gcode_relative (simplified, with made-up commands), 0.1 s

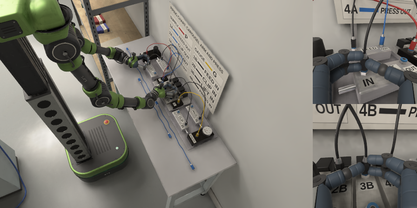R 627 -184 867, 98 -15 -9, -13 -98 12, 3, tips 0 -9 127, 12 12 131, -12 11 131. L 567 100 869, 94 -34 -7, -34 -94 -7, 3, tips 0 9 126, 12 -10 130, -12 -11 131. Base. Camera 113 -953 2105, 23 49 -84, 90 -43 0

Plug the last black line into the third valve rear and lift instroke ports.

T1 G91 G1 X-0.1 Y-0.2 Z-0.6 A0.0 B0.0 C0.0 S0.0
T1 M100 (thumb) 0.0 -10.7 6.9
T1 M100 (index) 0.0 9.0 5.1
T1 M100 (middle) 0.0 9.1 5.1
T2 G91 G1 X-0.1 Y-0.2 Z-0.7 A0.0 B0.0 C0.0 S0.0
T2 M100 (thumb) 0.0 10.0 6.9
T2 M100 (index) 0.0 -10.0 4.9
T2 M100 (middle) 0.0 -9.0 5.0
